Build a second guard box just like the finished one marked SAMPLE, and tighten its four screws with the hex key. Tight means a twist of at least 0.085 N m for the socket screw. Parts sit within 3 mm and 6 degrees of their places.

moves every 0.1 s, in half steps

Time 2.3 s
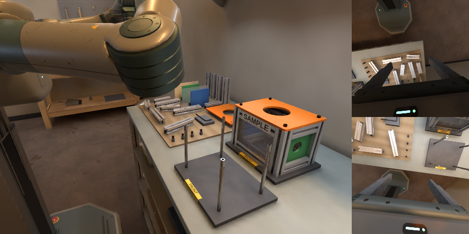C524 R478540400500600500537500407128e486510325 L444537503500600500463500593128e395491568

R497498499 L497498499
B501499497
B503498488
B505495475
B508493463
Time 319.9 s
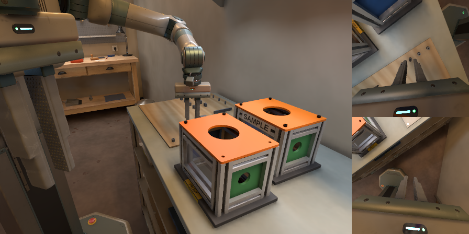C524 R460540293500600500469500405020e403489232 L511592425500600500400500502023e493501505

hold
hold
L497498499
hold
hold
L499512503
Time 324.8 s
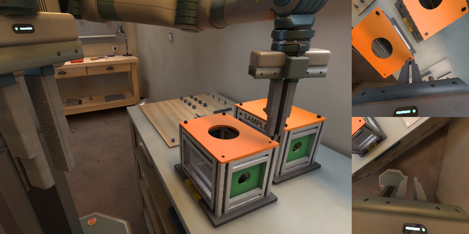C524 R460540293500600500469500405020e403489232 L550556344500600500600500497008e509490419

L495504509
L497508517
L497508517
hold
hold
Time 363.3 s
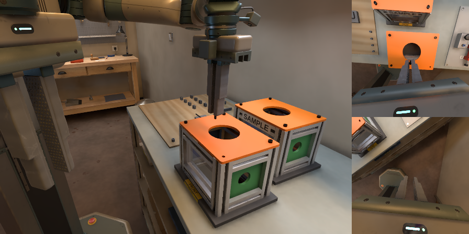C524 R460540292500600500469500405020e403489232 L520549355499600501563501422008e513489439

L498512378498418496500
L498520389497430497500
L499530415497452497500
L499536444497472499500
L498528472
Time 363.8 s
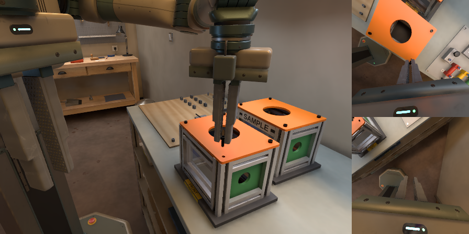C524 R460540292500600500469500405020e403489232 L520554332500600500592500460008e508492416

L499514492499496498500
hold
hold
hold
hold
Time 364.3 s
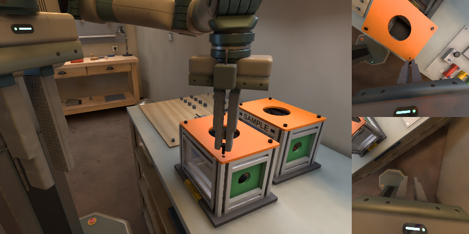C524 R460540292500600500469500405020e403489232 L520556330501600500592499462008e507493415

hold
hold
L500498504
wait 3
L500504511
L501512517
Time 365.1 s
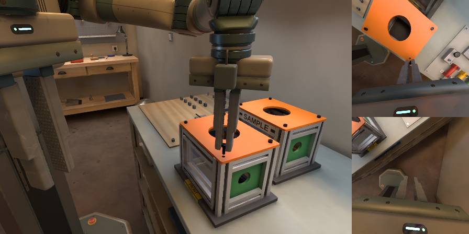C524 R460540292500600500469500405020e403489232 L520556330501600500592499462008e507493415

L501512517
hold
hold
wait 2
L499498503
L499500503
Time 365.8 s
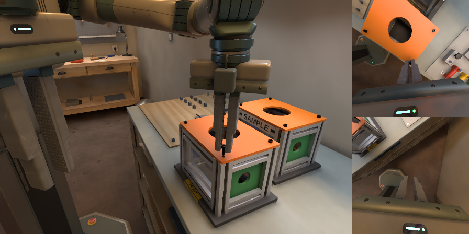C524 R460540292500600500469500405020e403489232 L520558332501600500592499462008e508494417

L498504501
L498508501
L498508501
L499508503
L497510503
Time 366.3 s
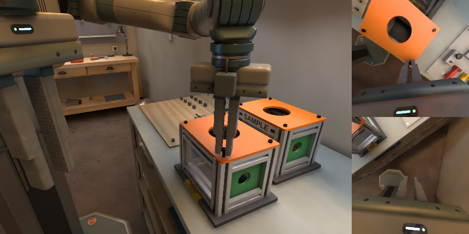C524 R460540292500600500469500405020e403489232 L521560332501600500592499462008e508495417

L498510505
L498510505
L500510504
hold
L499502503
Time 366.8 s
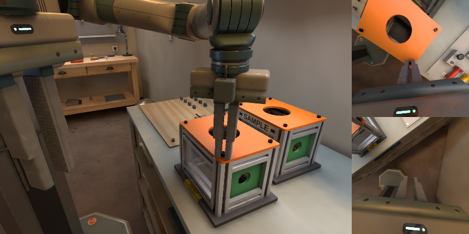C524 R460540292500600500469500405020e403489232 L520562332501600500592500461008e507497417

L499498503
hold
hold
hold
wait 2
L499498503500544500500
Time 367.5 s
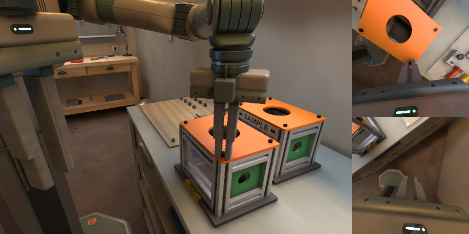C524 R460540292500600500469500405020e403489232 L520562332501600500592499460008e507497417

L500498504500588500500
L500498504500620500500
L500498504500626500500
L500498504500628500500
L500498504500630500500
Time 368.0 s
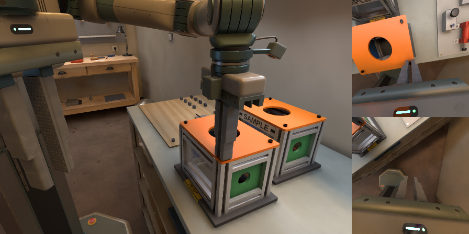C524 R460540292500600500469500405020e403489232 L520562332500600500526500403008e508494417

L500498504500630500500
L500498504500630500500
L500498504500630500500
L500498504500630500500
L500498504500630500500
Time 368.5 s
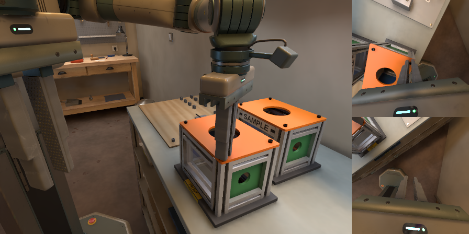C524 R460540292500600500469500405020e403489232 L520562332500600500440500420008e508491417

L500498504500630500500
L500498504500630500500
L500498504500630500500
L500498504500630500500
L500498504500630500500
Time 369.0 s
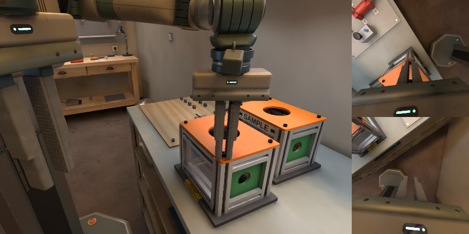C524 R460540292500600500469500405020e403489232 L520562332500600500402500517008e509489417

L500498504500628500500
L500498504500628500500
L500498504500630500500
L500496504500630500500
L500496504500630500500
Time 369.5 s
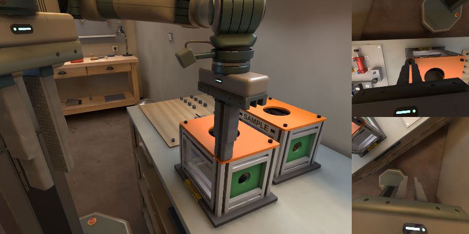C524 R460540292500600500469500405020e403489232 L520562332499600500461499592008e509487417

L500496504500630500500
L500496504499630498500
L500496504499630498500
L500498504500630500500
L500498504500630500500
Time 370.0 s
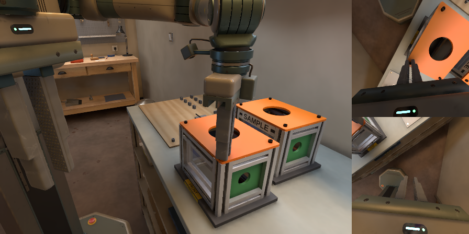C524 R460540292500600500469500405020e403489232 L520562332500600500557500582008e509486417

L499498503500630500500
L499498503500622500500
L499496503500586500500
hold
hold
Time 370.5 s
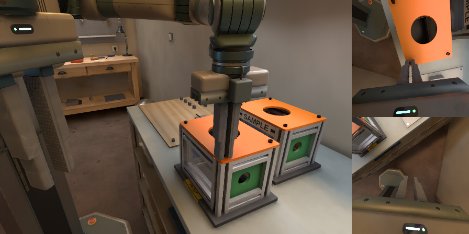C524 R460540292500600500469500405020e403489232 L520562332500600500596500529008e509485416

hold
hold
L499498503500454500514
L499498503499410498509
L497498503500378500500
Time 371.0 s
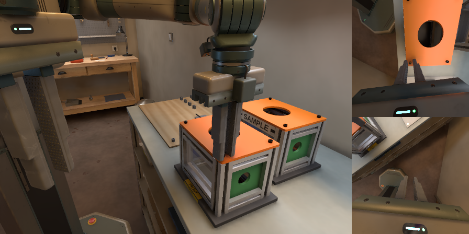C524 R460540292500600500469500405020e403489232 L521562332500600500581500558017e509485416

L497498503500370500500
L497498503500366500500
L497498503500366500500
L497498503500366500500
L499498503499366498500
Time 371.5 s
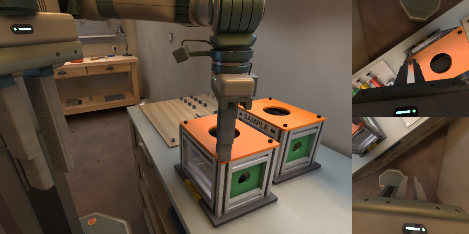C524 R460540292500600500469500405020e403489232 L520562332500600501492499600017e509486417

L499498503499366498500
L499496503500368500500
L499496503498368501500
L499498503498366501500
L498498505500366500500
